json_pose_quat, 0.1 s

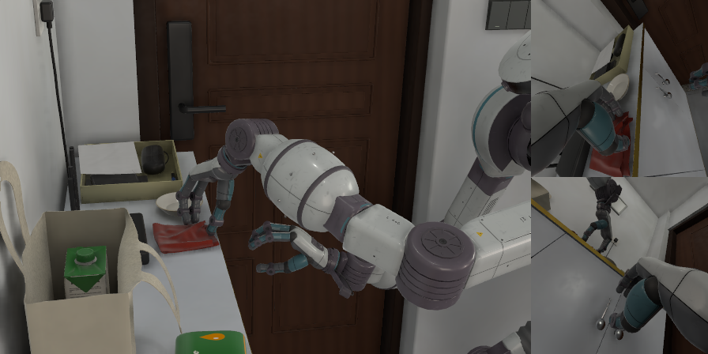R 738 -216 804, 95 -17 -27, 27 -4 96, 48, tips 21 24 153, 30 92 154, 6 93 154. L 895 -68 979, 23 9 -97, -53 85 -5, 45, tips 21 -25 153, 30 -91 155, 6 -91 155. Camera 1044 1404 1679, -18 -91 -37, -98 19 1
{"right": {"position": [0.738, -0.216, 0.804], "rotation": [0.463, 0.612, 0.513, 0.385], "gripper": 0.048, "thumb": [0.021, 0.024, 0.153], "index": [0.030, 0.092, 0.154], "middle": [0.006, 0.093, 0.154]}, "left": {"position": [0.895, -0.068, 0.979], "rotation": [0.122, -0.277, 0.953, 0.012], "gripper": 0.045, "thumb": [0.021, -0.025, 0.153], "index": [0.030, -0.091, 0.155], "middle": [0.006, -0.091, 0.155]}}

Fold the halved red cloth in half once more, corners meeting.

{"right": {"position": [0.738, -0.215, 0.804], "middle": [0.006, 0.092, 0.154]}, "left": {"position": [0.895, -0.068, 0.977], "gripper": 0.046}}
